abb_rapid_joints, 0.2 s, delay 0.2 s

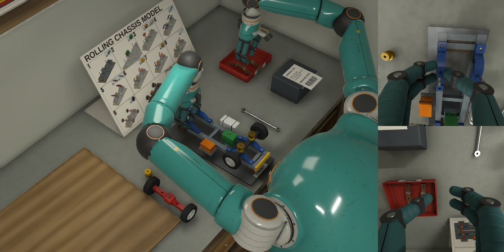R joints 109 78 -70 87 101 -98 -60, 546 -329 142, 0 0 -100, -8 100 0, 27, tips 0 -23 145, 12 21 147, -12 22 147. L joints 117 33 -76 77 -84 94 -16, 529 -12 83, -1 5 -100, 8 -100 -5, 8, tips 0 12 145, 12 -13 146, -12 -13 146. Torso joints 408. Base. Camera -257 808 1315, 46 -49 -74, -73 -68 -1
T_ROB_R: MoveAbsJ [109.2,78.4,-70.4,86.8,101.1,-98.1,-60.1], vmax, fine, tool0;
T_ROB_R: g_MoveTo 27.0;
T_ROB_R: Set_thumb [0.0,-22.6,145.4];
T_ROB_R: Set_index [11.5,21.4,146.7];
T_ROB_R: Set_middle [-11.5,21.5,146.5];
T_ROB_L: MoveAbsJ [117.5,32.7,-75.6,76.9,-83.8,94.3,-15.9], vmax, fine, tool0;
T_ROB_L: g_MoveTo 7.7;
T_ROB_L: Set_thumb [0.0,11.7,144.6];
T_ROB_L: Set_index [11.5,-13.2,145.8];
T_ROB_L: Set_middle [-11.5,-13.0,145.9];
Set_torso [408.2];
Set_base [0.0,0.0,0.0];

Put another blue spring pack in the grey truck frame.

T_ROB_R: MoveAbsJ [109.2,78.4,-70.4,86.7,101.1,-98.1,-60.1], vmax, fine, tool0;
T_ROB_R: g_MoveTo 27.1;
T_ROB_R: Set_thumb [0.0,-22.0,145.4];
T_ROB_R: Set_index [11.5,21.6,146.7];
T_ROB_R: Set_middle [-11.5,21.6,146.5];
T_ROB_L: MoveAbsJ [117.2,32.7,-75.7,77.1,-84.0,94.1,-15.7], vmax, fine, tool0;
T_ROB_L: g_MoveTo 0.0;
T_ROB_L: Set_thumb [0.0,7.1,142.6];
T_ROB_L: Set_index [11.5,-8.2,144.3];
T_ROB_L: Set_middle [-11.5,-7.5,144.3];
Set_base [-0.1,0.1,0.0];
